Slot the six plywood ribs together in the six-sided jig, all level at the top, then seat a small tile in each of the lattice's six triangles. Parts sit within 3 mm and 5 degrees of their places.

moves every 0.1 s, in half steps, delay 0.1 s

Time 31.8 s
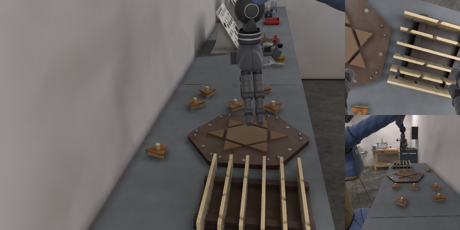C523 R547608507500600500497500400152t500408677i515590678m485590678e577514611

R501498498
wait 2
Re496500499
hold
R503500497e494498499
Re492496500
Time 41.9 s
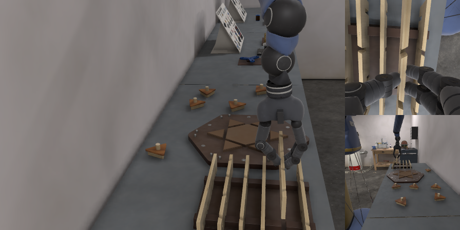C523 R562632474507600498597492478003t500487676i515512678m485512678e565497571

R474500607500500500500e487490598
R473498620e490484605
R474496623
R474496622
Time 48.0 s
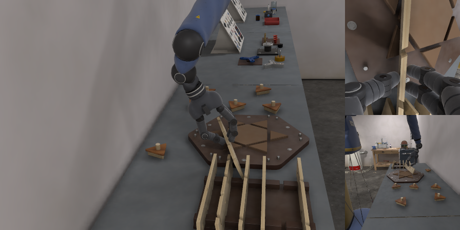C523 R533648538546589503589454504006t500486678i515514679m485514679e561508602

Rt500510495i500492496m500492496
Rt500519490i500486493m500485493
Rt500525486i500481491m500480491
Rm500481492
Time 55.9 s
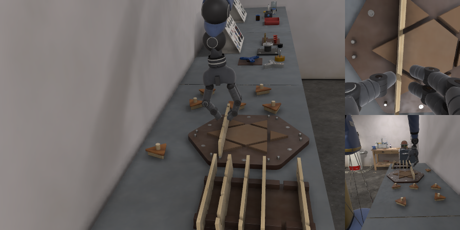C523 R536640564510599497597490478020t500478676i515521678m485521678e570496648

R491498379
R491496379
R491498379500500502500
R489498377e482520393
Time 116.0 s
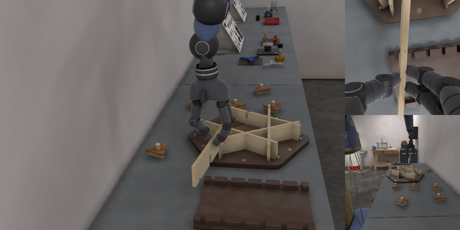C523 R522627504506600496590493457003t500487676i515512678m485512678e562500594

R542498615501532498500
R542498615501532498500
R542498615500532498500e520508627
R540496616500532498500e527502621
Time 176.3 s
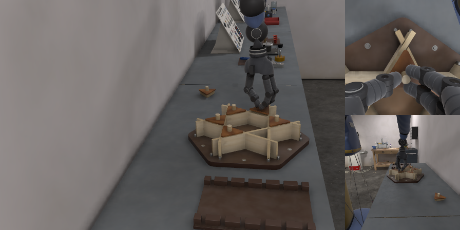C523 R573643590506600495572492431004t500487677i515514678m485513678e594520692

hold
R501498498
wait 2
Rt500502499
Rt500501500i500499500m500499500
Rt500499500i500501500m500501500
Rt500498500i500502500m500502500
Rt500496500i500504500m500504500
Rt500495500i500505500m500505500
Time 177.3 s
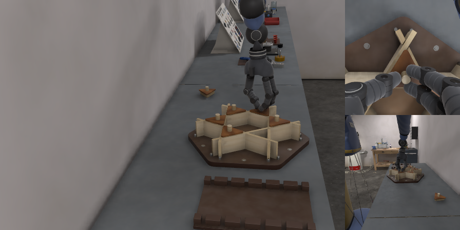C523 R573643590506600494572492431007t500485677i515516678m485514678e594520692

Rt500492500i500508500m500508500
Rt500493500i500506500m500506500
Rt500494500i500501500m500503500
Rt500496500i500499500
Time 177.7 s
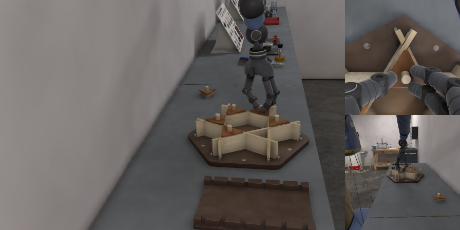C523 R573643590506600494572492431021t500478677i515523678m485521678e594520692

R501496498
R501486498
R501472498t500501500
R500464502
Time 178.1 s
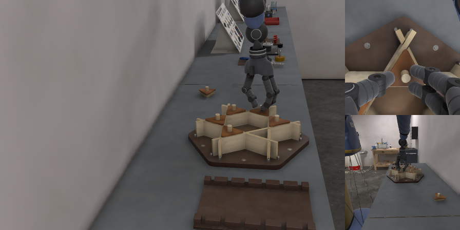C523 R573641590506600494572492431023t500476677i515521678m485521678e594520692

R498464511
R488478536500504500500t500501500e528482530
R474490562500508500500
R463496587500510500500
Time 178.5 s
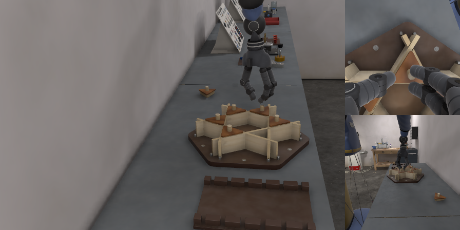C523 R571636596505600494570492429021t500477676i515521678m485521678e597515695

R459498604500510500500
R457498613502512500500e564494559
R455498614502514500500e560496551
R453498612502512501500e556500546
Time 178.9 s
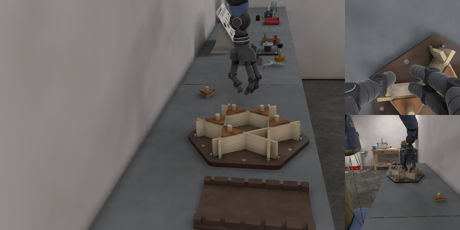C523 R560636622505600493563491423021t500477676i515521678m485521678e613514710

R453496612500512502500e553498539
R453496614500512502500e547498532
R454498616502512501500e540500527
R456498616502514501500e534502523
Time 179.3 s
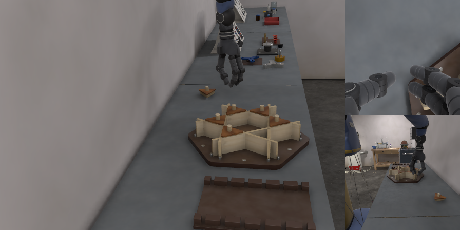C523 R550636645505600493556491418021t500477676i515521678m485521678e622513716

R451496615502514501500e525498517
R451498615502512501500
R451496615502512501500
R456498609502512501500
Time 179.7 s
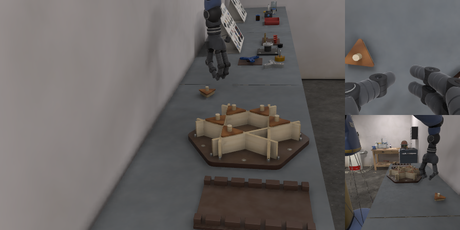C523 R538636674504600492547491412021t500478676i515521678m485521678e628514721

R460504600502512501500
R469524577502508501500e488512495
R477542551502506501500e479516491
R487554524
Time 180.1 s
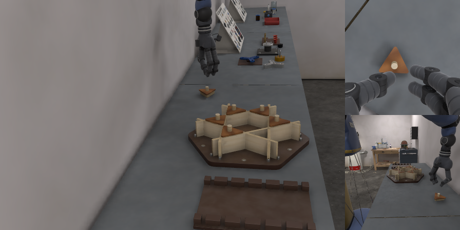C523 R531642692504600492541491409021t500478676i515521678m485521678e627516720

R497556505
R503542497
R501520496
R501506496
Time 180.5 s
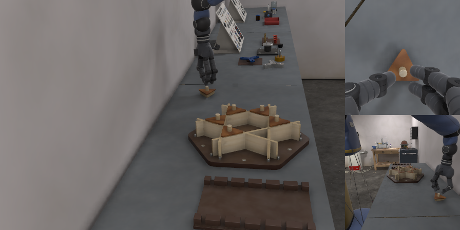C523 R530651693503600493541492409021t500478676i515521678m485521678e625520719

hold
hold
hold
R503502497e490500494
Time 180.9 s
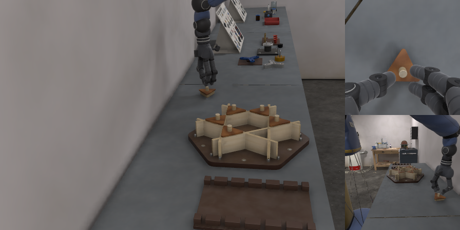C523 R530652693503600493541492409021t500478676i515521678m485521678e625520719

R503508497e488502493
R501518498
R502528500
R502520500
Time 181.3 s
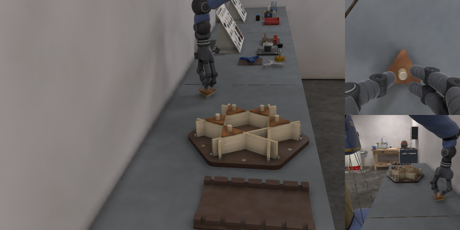C523 R530655693503600493541492409021t500478676i515521678m485521678e624520718

R502510500
hold
hold
Rt500504500i500496500m500496500
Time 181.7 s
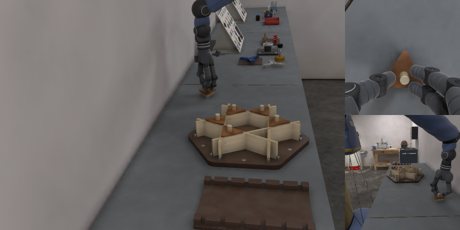C523 R530658693503600493541492409021t500478676i515521678m485521678e623522717

Rt500505500m500495500
Ri500495500m500495500
Rt500505500i500495500m500495500
Rt500505500i500495500m500495500
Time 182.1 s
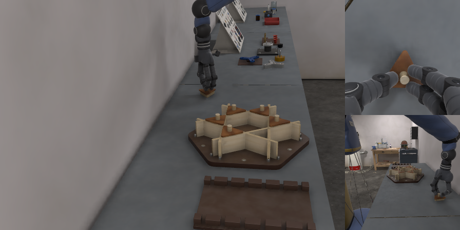C523 R530658693503600493541492409012t500482676i515517678m485516678e623522717

Rt500505500i500495500m500495500
Rt500505500i500495500m500495500
Rt500499500i500495500m500500499
Ri500495500
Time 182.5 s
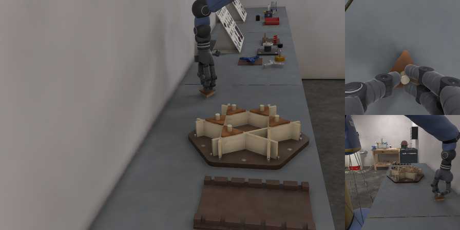C523 R530658693503600493541492409004t500486677i515512678m485513679e623522718

Rt500503499i500499499m500497499
Rt500506498i500499499m500496499
Ri500500499
Ri500498499m500496499
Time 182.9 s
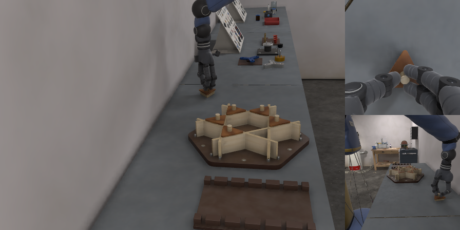C523 R530658693503600493541492409003t500486677i515511678m485512678e623522718

Rt500504499
hold
hold
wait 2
R504488499
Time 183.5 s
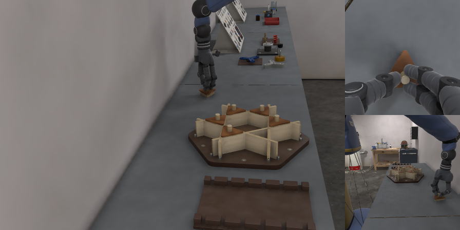C523 R530658693503600493541492409003t500487677i515511678m485512678e623522718

R502478500
R502454500
R502430500
R503410495
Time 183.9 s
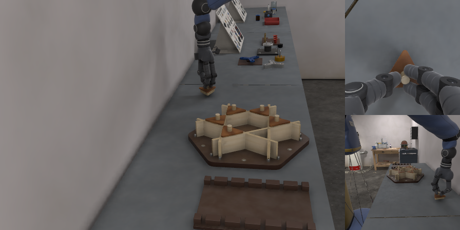C523 R530651693503600493541493409003t500487677i515511678m485512678e626518719

R505404486500498500500
R508412465500496500500e505464503
R515430441500496498500e498468499
R520456413500494498500e485482489
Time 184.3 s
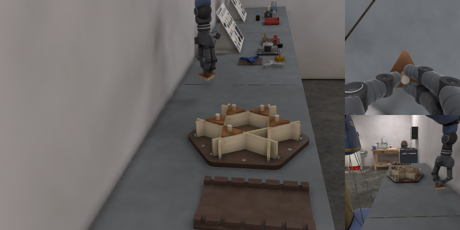C523 R531635690502600493542493410002t500487677i515511678m485512678e629512721

R523478392500492498500
R528492378500490498500
R532500375500490498500
R532498375500490500500e463500476
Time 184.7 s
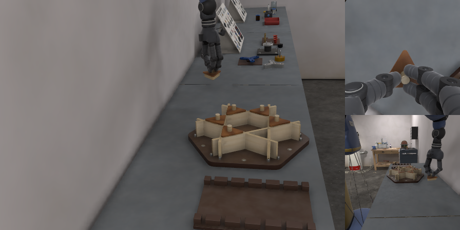C523 R536629668503600493547493412002t500487677i515511678m485512678e626510719

R531496373500490500500
R531496373498490499500
R532498375498490499500e452510462
R528498378498490500500e448504457
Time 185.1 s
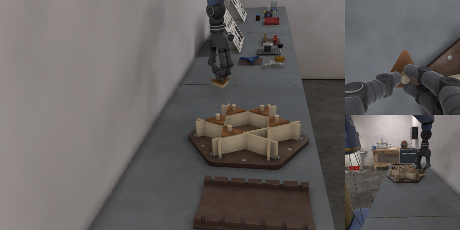C523 R543629638504600494554493416002t500487677i515511678m485512678e614510711

R528496378500490500500e443498452
R530496378500490498500e437474443
R530496378498490499500e437478437
R528494376498490500500e439494434
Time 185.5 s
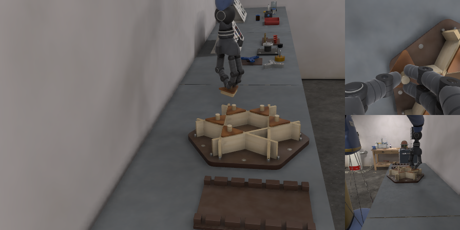C523 R549629612504600495560493421002t500487677i515511678m485512678e600506698

R530498376500490500500e438504433
R530496376498492499500e439506426
R532496375498492499500e440506420
R530496376500490500500
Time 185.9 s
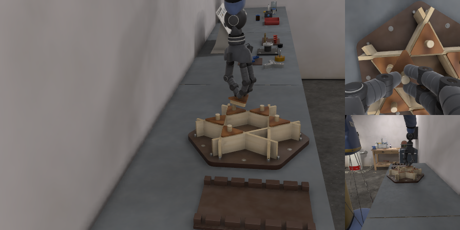C523 R555629588504600495565493424002t500487677i515511678m485512678e589506685

R530498376500490500500
R531498379498490500500
R531496388498490500500e456508410
R526498410e466504426
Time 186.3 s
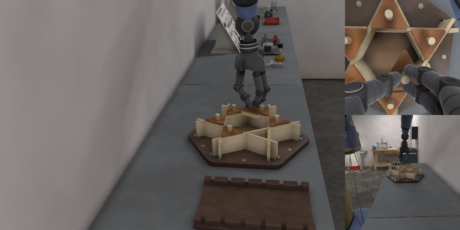C523 R561629558505600495571493430002t500487677i515511678m485512678e574508660

R517502434500496500500
R510516463
R505532486498498500500
R503530497
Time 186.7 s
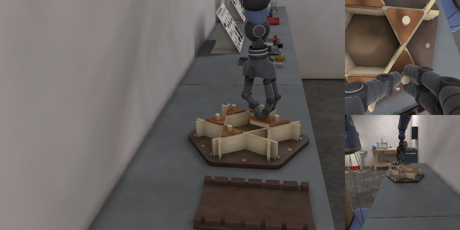C523 R564631547505600496573493432002t500487677i515511678m485512678e570510651

R502520500
R501508498
hold
hold
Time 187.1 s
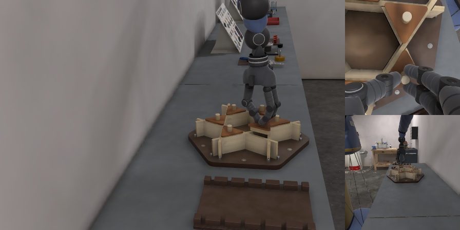C523 R564636547505600495573493432002t500487677i515511678m485512678e570514651

hold
hold
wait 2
R501500498
hold
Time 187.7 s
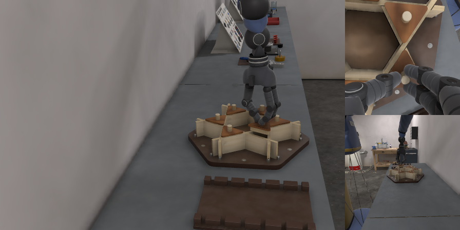C523 R564636547505600495573493432002t500487677i515511678m485512678e570514651

hold
hold
R502498500500502500500
R500500498500504500500
R500504498500506500500
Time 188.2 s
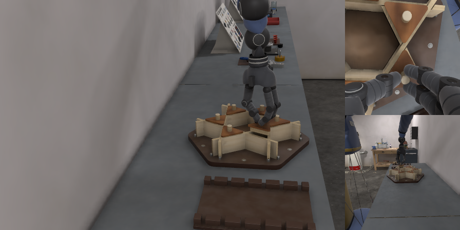C523 R564637547505600494573493432002t500487677i515511678m485512678e570514651

R500504498500506502500
R500504500500506502500
R500502498
R501504498
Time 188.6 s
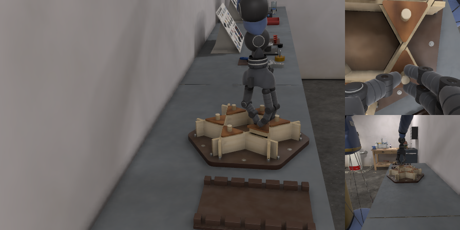C523 R564638547504600494570493429002t500487677i515511678m485512678e570515652

R501508498
R502512500
R502514500
R501514498
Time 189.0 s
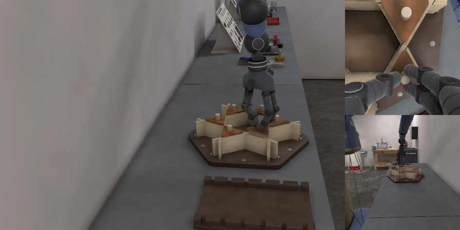C523 R563641547504600494570493429002t500487677i515511678m485512678e570517651

R501512498e500508500
R503508497e500504500
Re500500500
hold
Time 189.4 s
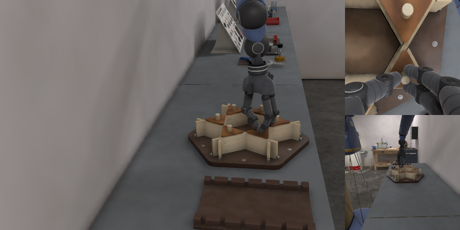C523 R563643547504600494570493429002t500487677i515511678m485512678e570518651

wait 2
Rm500497499
Rt500500499i500501500m500500499
Rt500495500i500506500m500505500
Rt500491500i500509500m500509500
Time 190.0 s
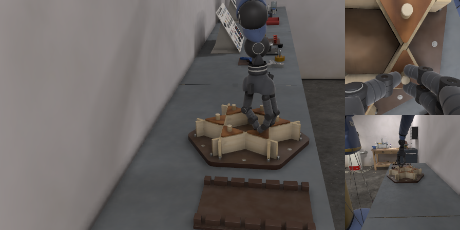C523 R564643547504600494570493429003t500486677i515512678m485512678e570518651

Rt500491500i500509500m500509500
Ri500507500
Rt500496500i500503500
Rm500501500
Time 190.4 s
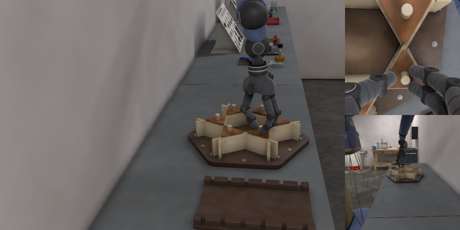C523 R564643547504600494570493429021t500478676i515521678m485521678e570518651

hold
R501490498
R501478498t500494500i500505500m500505500
R502454500t500493500i500507500m500507500
R504430499t500496500i500504500m500504500
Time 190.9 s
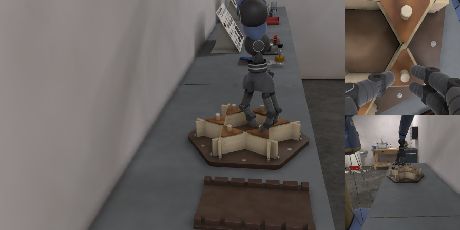C523 R564640547504600494570493429027t500474677i515523678m485523678e570517651

R512416497t500491500i500510500m500510500
R519414495t500496500i500505500m500505500e506444509
R528416497t500489500i500512500m500512500
R533418498t500497500i500504500m500504500
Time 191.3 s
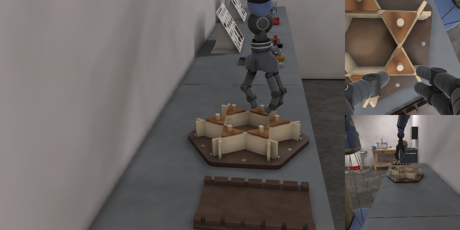C523 R567620547503600494570493429045t500465677i515533678m485533678e571503654

R534424498t500490500i500510500m500510500e511424503
R533434498t500485500i500516500m500516500e512418499
R522454497t500478500i500522500m500522500e510448500
R512476497
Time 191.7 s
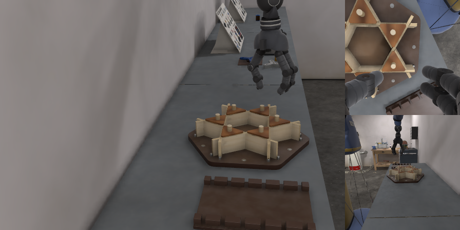C523 R573608547503600494570494429069t500453677i515545678m485545678e573491654

R505490497
R501496498
Rt500499500
hold
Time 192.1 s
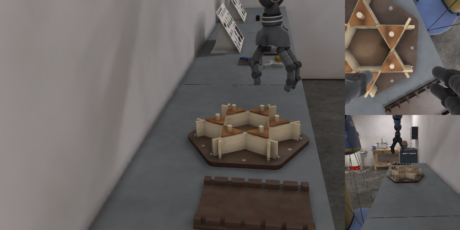C523 R574606547504600494570493429096t500440677i515558678m485558678e574488654

hold
hold
hold
hold
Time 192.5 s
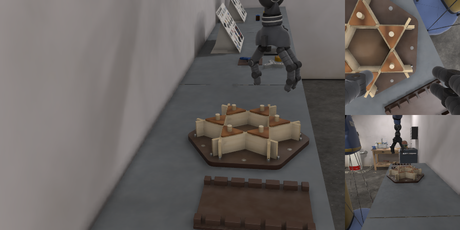C523 R574606547504600494570493429096t500440677i515558678m485558678e574488653

R503498497
hold
hold
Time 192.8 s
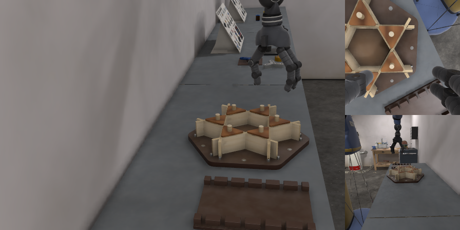C523 R574606547504600494570493429096t500440677i515558678m485558678e574488653

hold
hold
R501498498
done
